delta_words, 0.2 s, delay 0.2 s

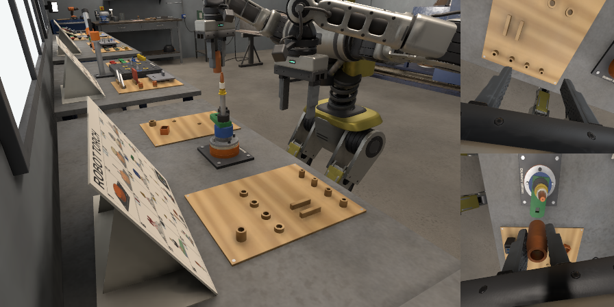R -44 170 966, 0 100 0, -75 0 -66, 24. L 146 226 689, 0 100 0, -60 0 80, 70. Base. Camera 1236, -1 44 90, 100 2 0

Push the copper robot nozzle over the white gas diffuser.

R right 13 up 27 near 41 ccw 1 close 24 L right 0 tipaway 0 B500500500
